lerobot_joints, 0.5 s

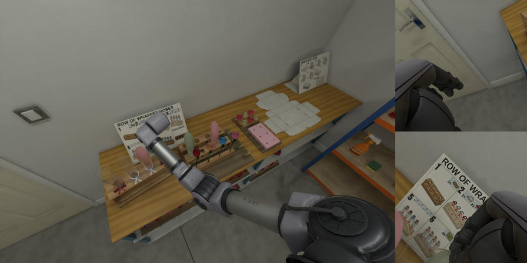R joints 40 -5 70 -12 -74 11, 686 -248 307, -1 -1 -100, 99 -17 0, 0, tips 15 39 124, 21 50 125, 5 51 125, -12 43 56, -28 40 51. L joints 0 22 116 18 -78 10, 476 359 253, 0 0 -100, -100 0 0, 96, tips 15 12 123, 26 -105 124, 5 -106 125, -16 -106 122, -40 -102 103. Torso joints 597. Base. Head -48 52. Camera 210 -56 944, 41 -46 -79, -74 -67 0
{"right_j1.pos": 39.9, "right_j2.pos": -5.1, "right_j3.pos": 70.3, "right_j4.pos": -11.8, "right_j5.pos": -74.3, "right_j6.pos": 11.2, "right_grip.pos": 0, "right_thumb_x.pos": 15.0, "right_thumb_y.pos": 38.8, "right_thumb_z.pos": 124.1, "right_index_x.pos": 20.7, "right_index_y.pos": 50.2, "right_index_z.pos": 125.1, "right_middle_x.pos": 5.0, "right_middle_y.pos": 50.8, "right_middle_z.pos": 125.2, "right_ring_x.pos": -11.8, "right_ring_y.pos": 43.1, "right_ring_z.pos": 56.0, "right_little_x.pos": -27.8, "right_little_y.pos": 40.4, "right_little_z.pos": 50.6, "left_j1.pos": 0.3, "left_j2.pos": 22.1, "left_j3.pos": 115.7, "left_j4.pos": 18.0, "left_j5.pos": -77.6, "left_j6.pos": 9.6, "left_grip.pos": 100, "left_thumb_x.pos": 15.0, "left_thumb_y.pos": 12.0, "left_thumb_z.pos": 123.1, "left_index_x.pos": 25.9, "left_index_y.pos": -105.4, "left_index_z.pos": 124.4, "left_middle_x.pos": 5.0, "left_middle_y.pos": -106.2, "left_middle_z.pos": 125.3, "left_ring_x.pos": -16.1, "left_ring_y.pos": -106.3, "left_ring_z.pos": 121.7, "left_little_x.pos": -39.7, "left_little_y.pos": -102.0, "left_little_z.pos": 103.2, "t1.pos": 597.5, "forward.pos": 0.0, "left.pos": 0.0, "turn_left.pos": 0.0, "pan.pos": -48.1, "tilt.pos": 52.0}

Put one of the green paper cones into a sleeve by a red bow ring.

{"right_j1.pos": 39.7, "right_j2.pos": -5.0, "right_j3.pos": 69.6, "right_j4.pos": -11.8, "right_j5.pos": -73.5, "right_j6.pos": 11.4, "right_grip.pos": 0, "right_thumb_x.pos": 15.6, "right_thumb_y.pos": 47.8, "right_thumb_z.pos": 121.1, "right_index_x.pos": 19.7, "right_index_y.pos": 44.4, "right_index_z.pos": 122.9, "right_middle_x.pos": 5.0, "right_middle_y.pos": 47.6, "right_middle_z.pos": 123.8, "right_ring_x.pos": -11.6, "right_ring_y.pos": 42.7, "right_ring_z.pos": 56.0, "right_little_x.pos": -27.6, "right_little_y.pos": 40.4, "right_little_z.pos": 50.6, "left_j1.pos": 0.3, "left_j2.pos": 22.1, "left_j3.pos": 115.8, "left_j4.pos": 18.0, "left_j5.pos": -77.6, "left_j6.pos": 9.6, "left_grip.pos": 100, "left_thumb_x.pos": 15.0, "left_thumb_y.pos": 11.9, "left_thumb_z.pos": 123.1, "left_index_x.pos": 25.9, "left_index_y.pos": -105.4, "left_index_z.pos": 124.4, "left_middle_x.pos": 5.0, "left_middle_y.pos": -106.2, "left_middle_z.pos": 125.3, "left_ring_x.pos": -16.1, "left_ring_y.pos": -106.3, "left_ring_z.pos": 121.7, "left_little_x.pos": -39.7, "left_little_y.pos": -102.0, "left_little_z.pos": 103.2, "t1.pos": 597.4, "forward.pos": 0.0, "left.pos": 0.1, "turn_left.pos": 0.0, "pan.pos": -48.0, "tilt.pos": 52.0}
